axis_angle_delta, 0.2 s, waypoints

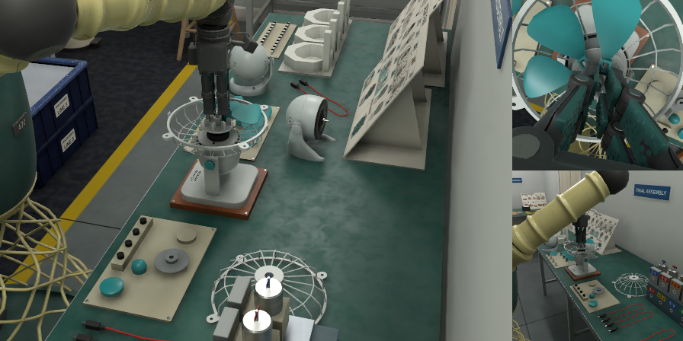R 604 73 215, 0 -1 -100, 8 -100 1, 10. Base. Camera 858 -1042 844, -13 81 -57, 99 15 -1

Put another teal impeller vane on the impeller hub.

position: -0.1 0.0 -0.3; gripper: 0.5
